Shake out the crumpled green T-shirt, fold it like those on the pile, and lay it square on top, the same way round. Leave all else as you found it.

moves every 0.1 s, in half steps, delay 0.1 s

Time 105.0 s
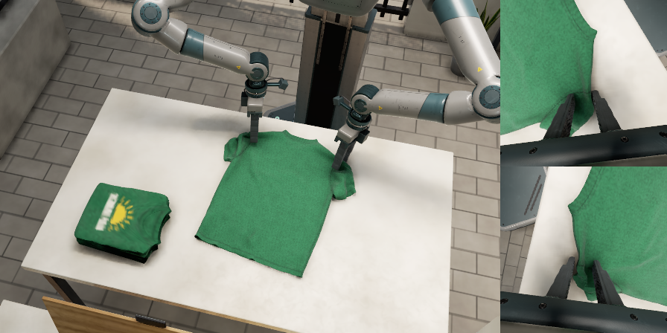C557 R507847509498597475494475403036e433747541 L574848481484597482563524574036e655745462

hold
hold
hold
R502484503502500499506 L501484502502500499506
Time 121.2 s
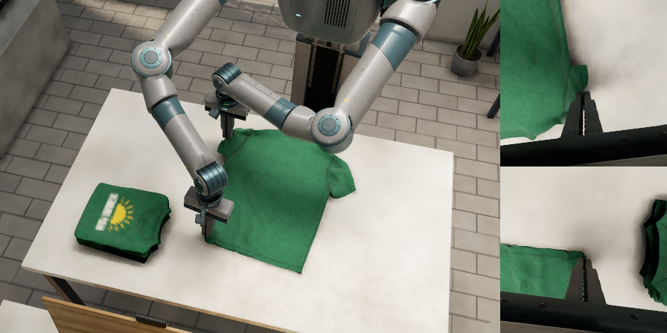C557 R471845420489599493408493539003e440747494 L486837502496600501404496529004e557764452

R518480495506502517500 L552462481504504510500
R520480494507502519500 L555462482504504510500
R520482494507502519500 L555466482504504510500
R519484493507502519500 L554470480504504510500
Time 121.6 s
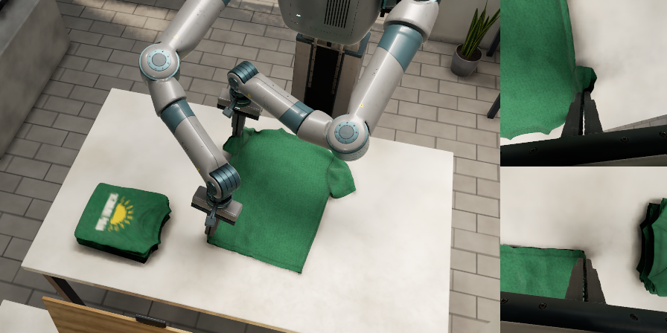C557 R474842419481598497409483539003e446744489 L494830499491600503405491531004e566762445

R521486492507502519500 L555472482504504510500
R522486493507502519500 L558474483505504511500
R522490493506502520500 L560480486505504511500e584492468
R522492493506502520500 L560488486505504511500
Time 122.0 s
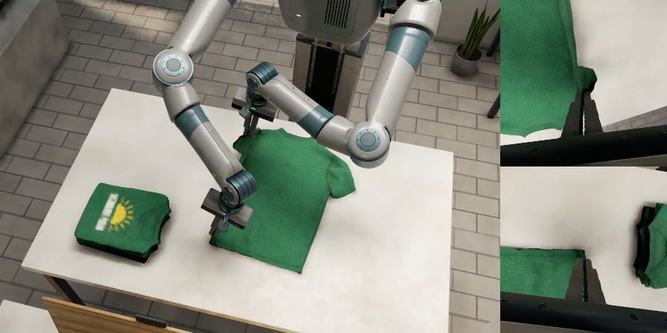C557 R477840417470596502412472539003e455744483 L503826495485599505407484533004e578761439

R521496492507502522500 L559500484503506512500
R519500493507502522500 L558512483506506513500
R517504494506502520500 L557520481506506513500
R518504495506502520500 L555526479505506511500
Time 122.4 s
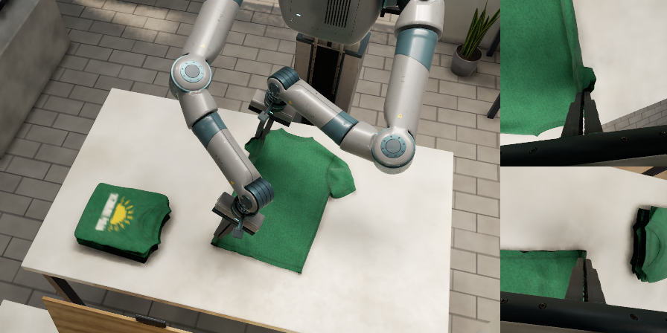C557 R480839416459591506417460539003e467744479 L512825492478597508409477535004e593761435

R518506498505502518500 L554528480505504511500
R518506498505502518500 L551530484505504511500
R515506498505502518500 L551532484505504511500
R517506497505502518500 L549534483503506512500e599508506
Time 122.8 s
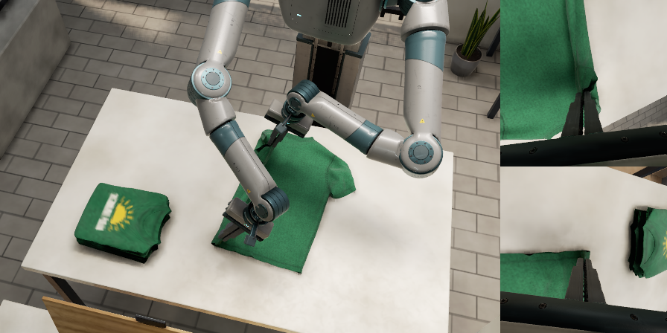C557 R483841414450586510422450538003e478747476 L521830489472595512412470536004e610765434

R515508498503502517500 L549536483503506512500e595504508
R515510498504502514500 L546536483505506511500
R513512499504502514500 L544538484505506511500
R512512500504500514500 L541542486505506511500
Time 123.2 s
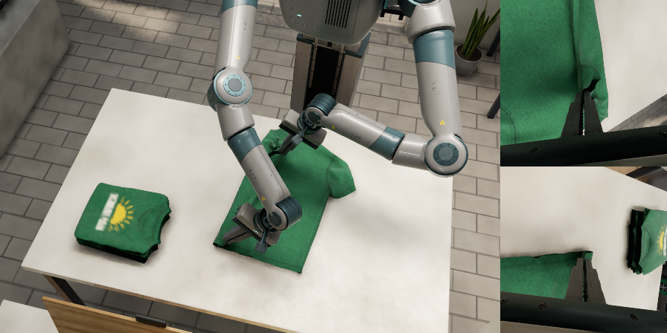C557 R486843413442581513428442538003e491752475 L529836485466593515416463539004e626766435

R507508500503500512500 L536538489504504510500
R506506501 L528528492
R501502502500500504500 L517516497502502503500
hold
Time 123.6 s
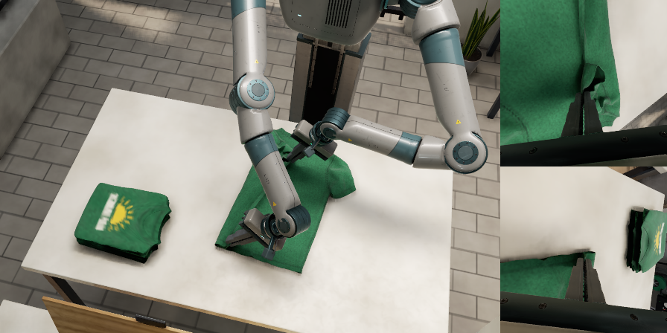C557 R488845412437576516432437536003e505757476 L536842483462590519419457540004e638767438

L501502502
hold
hold
hold
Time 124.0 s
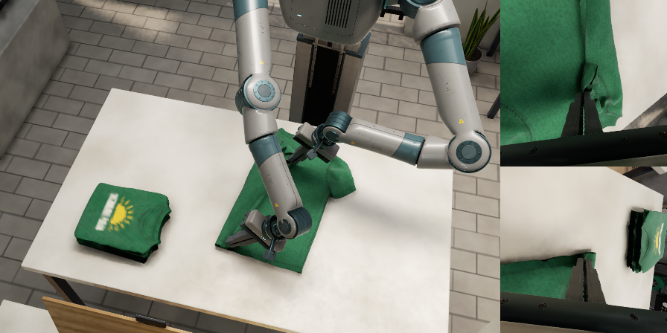C557 R488845412437576516432436536003e508758476 L537843482461590520419457540004e640767439

hold
L498498504
L495498503
hold
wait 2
